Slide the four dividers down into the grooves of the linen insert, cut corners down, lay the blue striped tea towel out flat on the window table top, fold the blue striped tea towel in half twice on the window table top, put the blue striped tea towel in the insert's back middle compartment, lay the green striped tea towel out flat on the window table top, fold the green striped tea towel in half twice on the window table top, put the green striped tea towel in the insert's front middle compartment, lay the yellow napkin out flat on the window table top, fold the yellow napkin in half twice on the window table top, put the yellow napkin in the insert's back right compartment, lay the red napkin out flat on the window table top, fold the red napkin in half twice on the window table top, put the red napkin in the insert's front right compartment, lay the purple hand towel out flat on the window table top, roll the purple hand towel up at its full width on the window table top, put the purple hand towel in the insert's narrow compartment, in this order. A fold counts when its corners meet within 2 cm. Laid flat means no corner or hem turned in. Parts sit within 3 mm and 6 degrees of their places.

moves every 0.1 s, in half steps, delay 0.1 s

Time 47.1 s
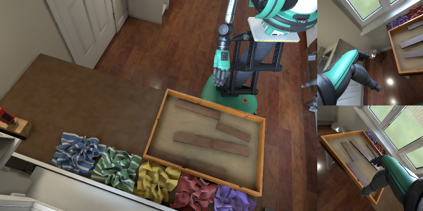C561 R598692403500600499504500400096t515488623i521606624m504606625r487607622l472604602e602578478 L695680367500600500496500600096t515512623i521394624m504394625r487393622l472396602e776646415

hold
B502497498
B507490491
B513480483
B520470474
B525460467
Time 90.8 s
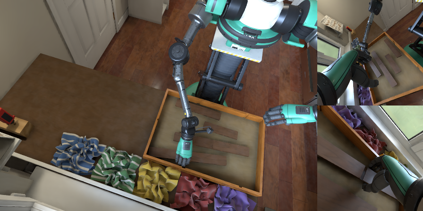C561 R559753315501600500488500401063t515508624i521586626m504586625r488586622l473587610e545673417 L637668331500600500595500468070t515496624i521410625m504411625r488411621l473410609e723637371

R499508502
R499506502
R500506500
R500506500
R500500500
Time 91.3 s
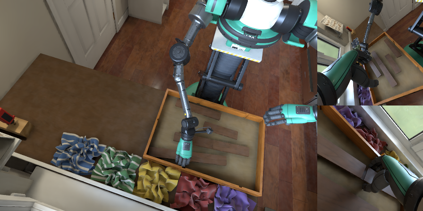C561 R559754315500600499488500401063t515508624i521585626m504586625r488586622l473587610e546674417 L637668331500600500595500468070t515496624i521410625m504411625r488411621l473410609e723637371

hold
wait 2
R499500502
hold
Rt500503500i500498500m500497500r500497500l500501499
Rt500509500i500492500m500491500r500492500l500496499
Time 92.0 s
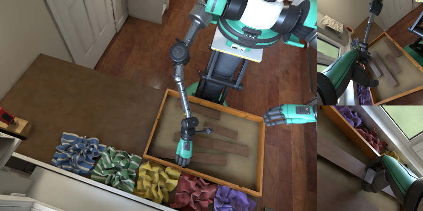C561 R559754315500600500488500401063t515508624i521586626m504586625r488586622l473587610e545674417 L637668331500600500595500468070t515496624i521410625m504411625r488411621l473410609e723637371

Rt500512500i500489500m500488500r500488500l500493499
Rt500511500i500488500m500488500r500488500l499493499
Rt500502500i500498500m500492500r500495500l499491499
Rt501512498i500496499m500499499r500499499l500496500
Rt502525495i500490498m500497499r500497499
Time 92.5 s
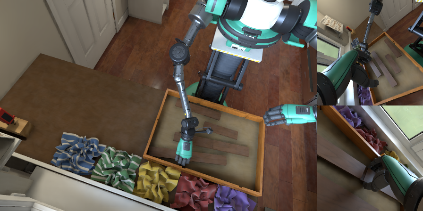C561 R559754315500600500488500401047t515514625i521576626m504576626r488575622l472575609e545674417 L637668331500600500595500468070t515496624i521410625m504411625r488411621l473410609e723637371

Rt503535491i499484497m500494498r500496499
Rt502532491i499483496
Rt502533491i499480496m500490498l500497500
R500500500
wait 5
R501494502
R505486504
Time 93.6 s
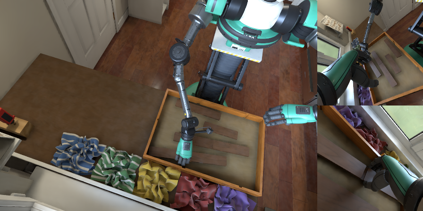C561 R559754315501600500488500401044t515517624i520576626m504577625r487577622l472572609e545674417 L637668331500600500595500468070t515496624i521410625m504411625r488411621l473410609e723637371

R508476502
R508468502
R505460504
R507456504
R509454507
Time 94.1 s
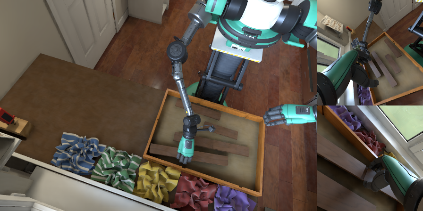C561 R561747316500600500488500401044t515517625i520576626m504576625r487576622l472572609e541672419 L637668331500600500595500468070t515496624i521410625m504411625r488411621l473410609e723637371

R510456509t501533490i500481496
R508458515
R509460519
R510462522
R512462522
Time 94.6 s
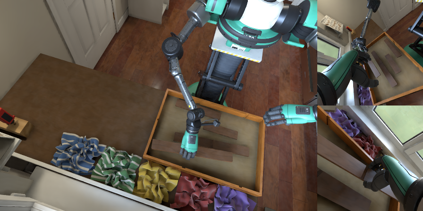C561 R563737319500600500488500401044t515518624i520577626m504577625r487576622l472572609e536669421 L637668331500600500595500468070t515496624i521410625m504411625r488411621l473410609e723637371

R511466520
R506472514e484486506
R506480510e489486501
R502486507
R503492503
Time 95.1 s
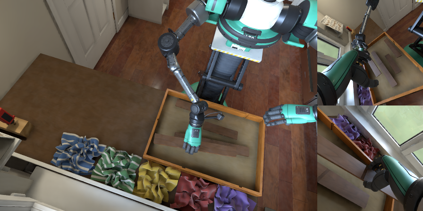C561 R565730323500600500488500401044t515518624i520577626m504577625r487576622l472572609e531667424 L637668331500600500595500468070t515496624i521410625m504411625r488411621l473410609e723638371

hold
hold
Rt500533490m501490497
R499498502500502500500 Lt500496500i500503500m500503500r500504501l500501500
R503496503502506501500 Lt500494500i500505500m500505500r500506501l500504500
R505494504504510499500 L498500499t500494500i500505500r500505500l499503500
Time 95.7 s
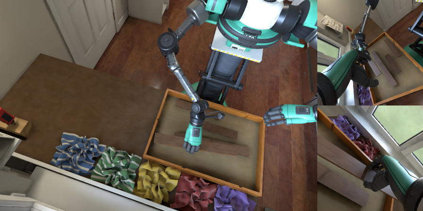C561 R565729324500600500487500401044t515518624i521576626m504577625r487576622l472572609e531666424 L637668331500600500595500468067t515494624i521412625m504413625r488413622l473413610e723637371

R510490503505514497500 Lt500499500i500501500m500500501l499500499
R511488505507518496500 L496502499t500492500i500504500m500502500l499498498
R514486508509522496500 L496504499t500498500i500502500l499494498
R516486509512524495500 L494504498t500494500i500504500l499498498
R516484509512526495500 L494504498t500502500i501500500m500501500
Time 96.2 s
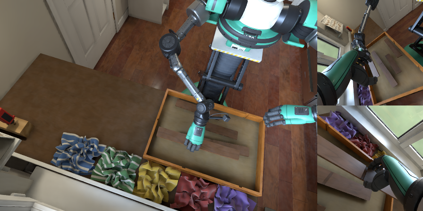C561 R568726325504600507470508405044t515518624i521576626m504577625r487577622l472572609e534666421 L636669330500600500595500468054t515487624i521418625m504417625r488417621l472414609e722638370

R516484511514526496500 L494502498
R516486509512526495500 L494502498i500499500
R516488509512526493500 L494502498
R516488509513526491500 L492504498
R514488508513526491500 L490504497
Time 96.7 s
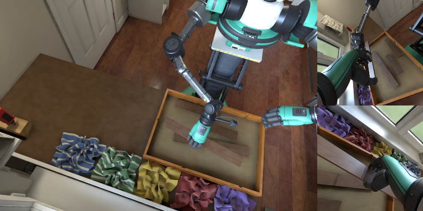C561 R572723328512598516451519415044t515518624i521576626m504577625r487577622l472572609e537666418 L635670330500600500595500468056t515489624i521418625m504418625r488417621l472415609e721638369

R514490508513524491500 L490506497
R514490508512524489500 L490506499
R516490509512524489500 L490506499
R514492508512524487500 L490504499
R514492508512522487500 L490504499
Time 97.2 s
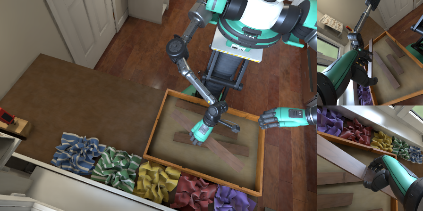C561 R577721330525594522436533430044t515518624i521577626m504577625r487577622l472572609e541666415 L632671329500600500595500468056t515489624i521418625m504418625r488417621l472415609e719639368

R512494508513522485500e509496492 L487504501
R512494508511522484500 L487504501
R512496508511522484500 L488504499
R514498508511522484500 L488506499
R514498508511522484500 L487506501
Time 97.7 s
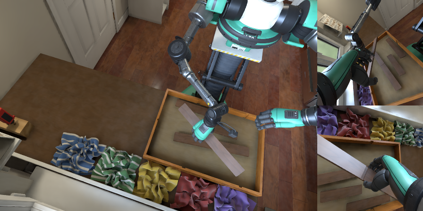C561 R581720332542587525430549448044t515518624i521577626m504577625r487577622l472572609e544666413 L629673329500600500595500468056t515489624i521418625m504418625r488417621l472415609e717639367

R512498508511522482500 L487506501
R512496508511520482500 L486506498
R512498508509520482500 L484508498
R512498508507520481500 L484510498
R512500508508522479500 L484512499
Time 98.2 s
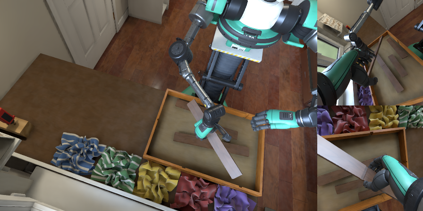C561 R585719334562576522431565469044t515518624i521577626m504577625r487576622l472572609e545669413 L625675328500600500595500468056t515489624i521418625m504418625r488417621l472415609e713640366

R512500508508520479500 L482510499
R512500508506520479500 L479510500
R512500510506520479500 L479512502
R512500510504520478500 L479514502
R514500508502518478500 L479514502
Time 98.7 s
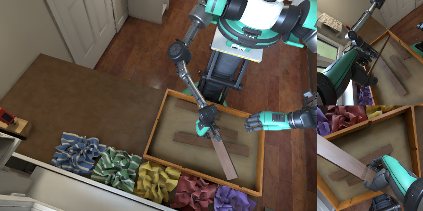C561 R589719336578561513440579485044t515518624i521577626m504577625r487577622l472572609e544673417 L620678328500600500595500468056t515489624i521418625m504418625r488417621l472415609e709641364

R512498508502518478500 L479514502
R512498508502518478500 L479516502
R512502508501518475500 L477516502e485500496
R512504508501518475500 L475518501
R513502506501518475500e490520526 L475518501
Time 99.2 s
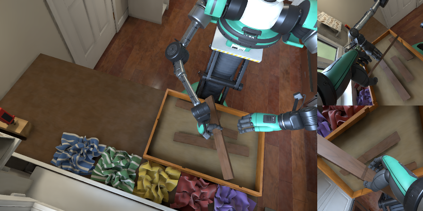C561 R593719337589546501455589494044t515518624i521577626m504577625r487576622l472572609e543678422 L615682328500600500595500468056t515489624i521418625m504418625r488417621l472415609e706642363

R515502506499516475500 L472520503
R512502508498516477500 L475520501
R512502508498518477500 L475520501
R512502508498518477500 L474520503
R514504508499516475500 L474520505
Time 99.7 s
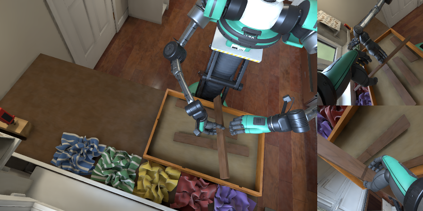C561 R597719338596526486474597499044t515518624i521577626m504577625r487577622l472572609e541684429 L608688328500600500595500468056t515489624i521418625m504418625r488417621l472415609e700644362

R514502508499516475500 L474520503
R514502508498516477500 L474520503
R513502506500516479500 L477518502
R511504505499512483500 L482514503
R509502505499508487500 L487510502
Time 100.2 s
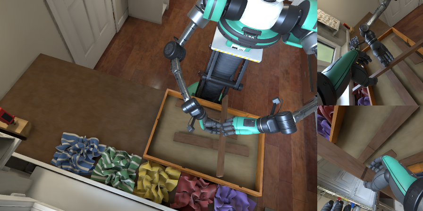C561 R600719339596506472494600501044t515518624i521577626m504577625r487576622l472572609e543690437 L601693329500600500595500468056t515489624i521418625m504418625r488417621l472415609e695647362

R505500504498506491500 L491506502
R503500503499504496500
R501500502
hold
hold
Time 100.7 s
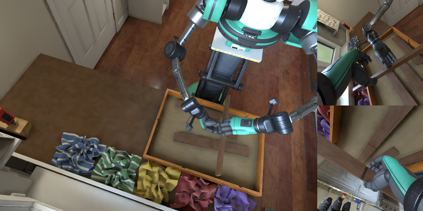C561 R601719339595501469499600500044t515518624i521577626m504577625r487577622l472572609e543693440 L600694329500600500595500468056t515489624i521418625m504418625r488417621l472415609e693647362

L501518502
L503538505e503510503
L503550505
L501546502
L501532502
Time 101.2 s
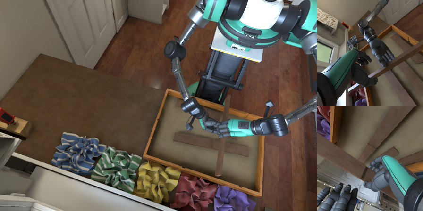C561 R601719339595501469499600500044t515518624i521577626m504577625r487577622l472572609e544692440 L600702330500600500595500468056t515489624i521418625m504418625r488417621l472415609e693649362

hold
hold
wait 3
L500504500
L500508500
L500512500
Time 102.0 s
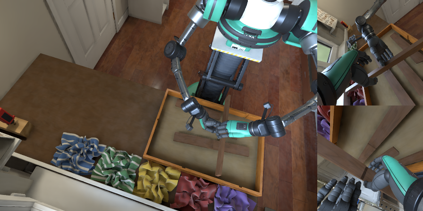C561 R601719339595501469499600500044t515518624i521577626m504577625r487577622l472572609e544692440 L600705330500600500595500468056t515489624i521418625m504418625r488417621l472415609e693651362

L500512500
L501510502
L501510502
L500510500
L500510500
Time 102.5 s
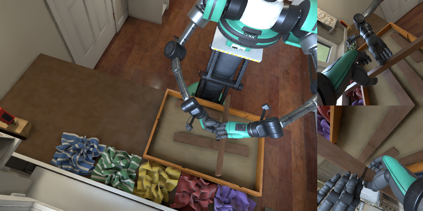C561 R601719339595501469499600500044t515518624i521577626m504577625r487577622l472572609e544692440 L600708330500600500595500468056t515489624i521418625m504418625r488417621l472415609e693653363

L499510502
L499510502
L499512502
L500512500
L499512502
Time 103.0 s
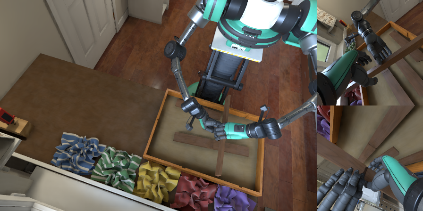C561 R601719339595501469499600500044t515518624i521577626m504577625r487577622l472572609e544692440 L600711330500600500595500468056t515489624i521418625m504418625r488417621l472415609e693654363

L499510502
L500510500
L500510500
L500512500
L500512500
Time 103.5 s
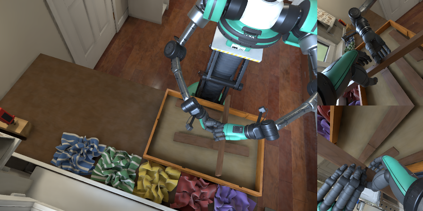C561 R601719339595501469499600500044t515518624i521577626m504577625r487577622l472572609e544692440 L600714330500600500595500468056t515489624i521418625m504418625r488417621l472415609e692656363

hold
L502502501
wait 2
Lt500497500i500503500m500502500r500503500l500504500
Lt500495500i500505500m500505500r500505500l500506500
Lt500495500i500505500r500505500l500506500
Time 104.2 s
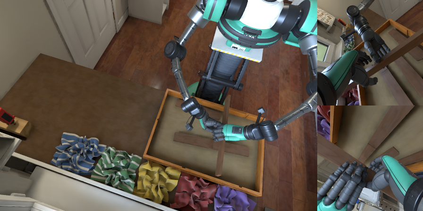C561 R601719339595501469499600500044t515518624i521577626m504577625r487577622l472572609e544692440 L600716330500600500595500468055t515488624i521418625m504418625r488418621l472416609e692656364

Lt500496500i500505500m500505500r500505500l500506500
Lt500496500i500505500m500505500r500505500l501506500
Lt500496500i500505500m500504500r500505500l501506500
Lt500496500i500505500m500504500r500505500l500506500
Lt500496500i500505500m500504500r500505500l500505500
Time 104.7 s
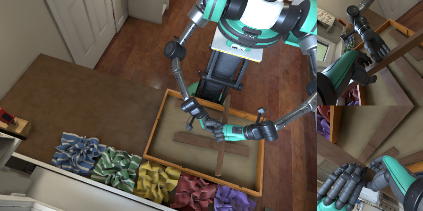C561 R601719339595501469499600500044t515518624i521577626m504577625r487577622l472572609e544692440 L600716330500600500595500468039t515481624i521427625m504426625r488426621l473426609e692656364

Lt500496500i500505500m500504500r500505500l500505500
Lt500496500i500505500m500504500r500505500l500505500
Lt500496500i500505500m500504500r500505500l500505500
Lt500496500i500505500m500504500r500505500l500505500
Lt500496500i500505500m500504500r500505500l500505500
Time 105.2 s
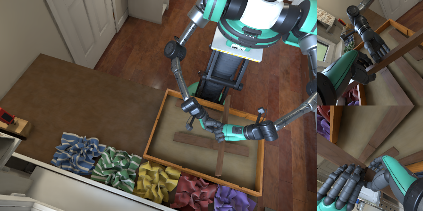C561 R601719339595501469499600500044t515518624i521577626m504577625r487577622l472572609e544692440 L600716330500600500595500468026t515475624i521435625m504432625r488434621l472435609e692656364

Lt500495500i500505500m500504500r500505500l500504500
Lt499495500i500505500m500504500r500505500l500505500
Lt499495500i500505500m500504500r500505500l500505500
Lt500495500m500504500r500505500l500505500
Lt500495500i500500499m500504500r500505500l500504500
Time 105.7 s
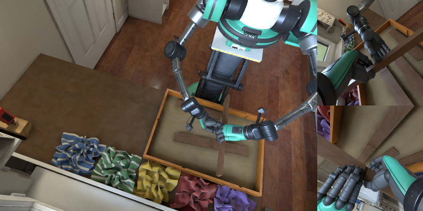C561 R601719339595501469499600500044t515518624i521577626m504577625r487576622l472572609e544692440 L600716330500600500595500468012t515468625i521442626m504439625r488443622l472444609e692656364

Lt500500499i500500499m500505500r500505500
Lt500500499m500505500r500500499
Lm500505500r500499499
Lt500493499i500502500m500501500r500501500l500499500
Lt502481494i500508497m500503497r500501500
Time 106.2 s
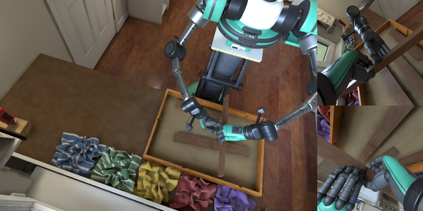C561 R601719339595501469499600500044t515518624i521577626m504577625r487576622l472572609e544692440 L600715330500600500595500468010t515468624i521442625m504445626r487445621l472447609e692656364

Lt503471488i499514494m501507495r501503499
Lt504469486i499515493m501509495r501505498
Ll501501500
Li499515494
hold
